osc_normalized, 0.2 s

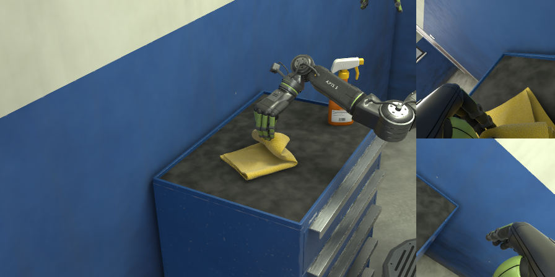R 357 59 336, 0 0 -100, 100 0 0, 96, tips 15 -12 123, 21 106 124, 4 106 125, -13 107 122, -28 104 102. L 513 590 87, 7 18 -98, -40 -90 -19, 2, tips 15 -30 123, 21 -48 125, 4 -46 125, -13 -47 122, -28 -49 109. Camera -159 1861 867, 49 -72 -48, -84 -54 -6

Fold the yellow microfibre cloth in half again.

[0.000, 0.000, 0.000, 0.000, 0.000, 0.000, -1.00, 0.000, 0.000, 0.000, 0.000, 0.000, 0.000, 0.000, 0.000, 0.000, 0.000, 0.000, 0.000, 0.000, 0.000, 0.000, 0.083, 0.139, -0.124, 0.017, 0.010, -0.009, 1.00, 0.000, 0.000, 0.000, 0.000, 0.000, 0.000, 0.000, 0.000, 0.000, 0.000, 0.000, 0.000, 0.000, 0.000, 0.000]
